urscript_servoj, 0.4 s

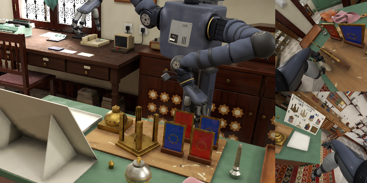R joints -13 136 28 121 102 -50 57, 473 -243 1155, 0 0 -100, 100 0 0, 96, tips 15 -12 123, 21 106 124, 4 106 125, -13 107 122, -28 104 102. L joints 96 51 -119 126 67 -103 163, 392 301 882, 0 0 -100, -6 -100 0, 14, tips 15 -31 124, 25 -61 125, 6 -61 125, -10 -40 64, -21 -39 57. Torso joints 681. Base. Camera 1367 899 1433, -68 -63 -37, -69 72 4
servoj([-0.2290, 2.3698, 0.4806, 2.1109, 1.7738, -0.8751, 0.9915]) # right
rq_move(0) # right
set_thumb([0.015, -0.012, 0.123]) # right
set_index([0.021, 0.106, 0.124]) # right
set_middle([0.004, 0.106, 0.125]) # right
set_ring([-0.013, 0.107, 0.122]) # right
set_little([-0.028, 0.104, 0.102]) # right
servoj([1.6689, 0.8957, -2.0805, 2.1966, 1.1728, -1.8008, 2.8464]) # left
rq_move(217) # left
set_thumb([0.015, -0.031, 0.124]) # left
set_index([0.025, -0.061, 0.125]) # left
set_middle([0.006, -0.061, 0.125]) # left
set_ring([-0.010, -0.040, 0.064]) # left
set_little([-0.021, -0.039, 0.057]) # left
set_torso([0.681])
set_base([0.000, 0.000, 0.0000])

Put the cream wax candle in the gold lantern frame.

servoj([-0.2272, 2.3690, 0.4802, 2.1126, 1.7734, -0.8756, 0.9923]) # right
servoj([1.7838, 0.9573, -2.0318, 2.2926, 1.1983, -1.8571, 2.6795]) # left
rq_move(255) # left
set_thumb([0.016, -0.043, 0.121]) # left
set_index([0.022, -0.053, 0.123]) # left
set_middle([0.006, -0.055, 0.123]) # left
set_ring([-0.010, -0.040, 0.059]) # left
set_little([-0.021, -0.040, 0.054]) # left
set_base([0.000, 0.000, 0.0001])
